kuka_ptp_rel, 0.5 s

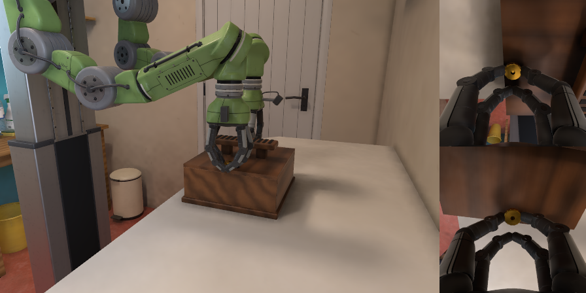R joints -9 5 46 63 118 150 119, 538 -123 116, 0 -1 -100, 99 15 0, 19, tips 19 -17 146, 18 18 146, -18 4 146, -18 -7 146. L joints -11 -9 75 39 131 133 -129, 519 110 115, -1 0 -100, -3 -100 0, 18, tips 19 17 145, 18 -17 146, -18 -4 146, -18 5 145. Torso joints 840. Base. Camera 763 -740 333, -36 90 -26, 93 37 0

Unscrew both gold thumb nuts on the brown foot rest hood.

R: PTP_REL {A1 -0.20, A2 0.54, A3 1.89, A4 -3.61, A5 2.22, A6 -2.70, A7 -16.53}
R: GRIP(4.3)
R: SET_thumb({thumb_x 0.0, thumb_y 0.5, thumb_z -0.4})
R: SET_index({index_x 0.0, index_y -0.4, index_z -0.4})
R: SET_middle({middle_x 0.0, middle_y -0.7, middle_z 0.2})
R: SET_ring({ring_x 0.0, ring_y 0.9, ring_z -0.6})
L: PTP_REL {A1 -0.66, A2 1.30, A3 -3.27, A4 3.20, A5 -1.53, A6 2.03, A7 18.25}
L: GRIP(2.7)
